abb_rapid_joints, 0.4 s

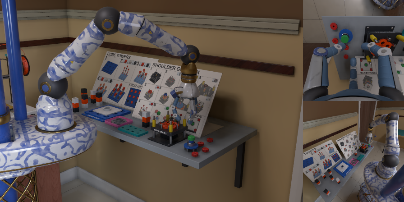R joints 41 38 25 85 -17 61 -97, 533 -216 126, -1 1 -100, 11 99 1, 45, tips 0 -31 147, 27 16 147, -26 15 146. Torso joints 498. Base. Camera -137 -1352 583, 40 87 -28, 91 -41 0
MoveAbsJ [41.0,37.7,24.5,85.0,-16.6,61.5,-96.6], vmax, fine, tool0;
g_MoveTo 45.4;
Set_thumb [0.0,-31.1,146.9];
Set_index [26.6,15.6,147.0];
Set_middle [-26.3,14.9,146.1];
Set_torso [497.6];
Set_base [0.0,0.0,0.0];

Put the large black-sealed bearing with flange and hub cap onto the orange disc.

MoveAbsJ [42.0,43.1,22.9,82.7,-18.3,58.0,-98.5], vmax, fine, tool0;
g_MoveTo 44.9;
Set_index [26.4,15.6,147.0];
Set_middle [-26.0,14.7,146.0];
